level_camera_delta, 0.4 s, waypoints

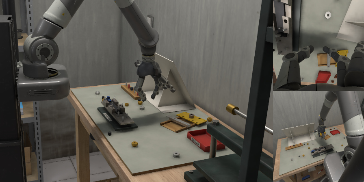R 74 579 1657, 4 100 3, 84 -5 54, 29, tips 0 -28 176, 30 122 159, 0 25 178, -30 124 157. Base. Camera 707, 1 32 95, 100 -3 0

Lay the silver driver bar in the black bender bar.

R632519434502486497501t500500500i500503497m500500500r500500500
